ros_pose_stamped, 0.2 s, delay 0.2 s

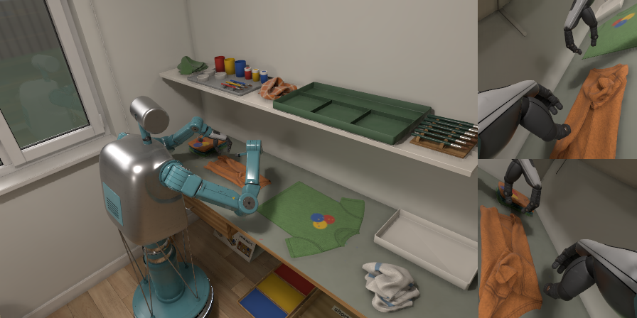R 572 -193 953, 14 11 -98, 77 61 18, 33, tips 15 23 124, 21 71 125, 4 70 125. L 543 39 951, 11 -5 -99, -84 53 -12, 32, tips 15 -23 124, 21 -71 125, 4 -71 125. Base. Camera -424 -1249 1875, 54 66 -52, 73 -68 -9
right_pose: {position: {x: 0.5717, y: -0.1926, z: 0.9533}, orientation: {x: 0.433, y: 0.897, z: 0.082, w: 0.041}}
right_gripper: {position: 0.0329}
right_thumb: {thumb_x: 0.0151, thumb_y: 0.0226, thumb_z: 0.1244}
right_index: {index_x: 0.0213, index_y: 0.0705, index_z: 0.1254}
right_middle: {middle_x: 0.0043, middle_y: 0.0705, middle_z: 0.1252}
left_pose: {position: {x: 0.5426, y: 0.0388, z: 0.9515}, orientation: {x: -0.482, y: 0.874, z: -0.051, w: 0.036}}
left_gripper: {position: 0.0324}
left_thumb: {thumb_x: 0.0146, thumb_y: -0.0231, thumb_z: 0.1244}
left_index: {index_x: 0.0214, index_y: -0.0706, index_z: 0.1253}
left_middle: {middle_x: 0.0040, middle_y: -0.0705, middle_z: 0.1254}
base: {forward: 0.0000, left: 0.0000, turn_left: 0.000}

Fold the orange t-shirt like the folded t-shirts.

right_pose: {position: {x: 0.5939, y: -0.2057, z: 0.9543}, orientation: {x: 0.298, y: 0.952, z: 0.066, w: 0.020}}
right_gripper: {position: 0.0319}
right_thumb: {thumb_x: 0.0153, thumb_y: 0.0232, thumb_z: 0.1244}
right_index: {index_x: 0.0212, index_y: 0.0702, index_z: 0.1251}
right_middle: {middle_x: 0.0043, middle_y: 0.0704, middle_z: 0.1252}
left_pose: {position: {x: 0.5241, y: -0.0421, z: 0.9521}, orientation: {x: -0.376, y: 0.926, z: -0.037, w: 0.017}}
left_gripper: {position: 0.0325}
left_thumb: {thumb_x: 0.0147, thumb_y: -0.0230, thumb_z: 0.1244}
left_index: {index_x: 0.0207, index_y: -0.0702, index_z: 0.1253}
left_middle: {middle_x: 0.0040, middle_y: -0.0710, middle_z: 0.1253}
base: {forward: 0.0000, left: -0.0002, turn_left: 0.000}
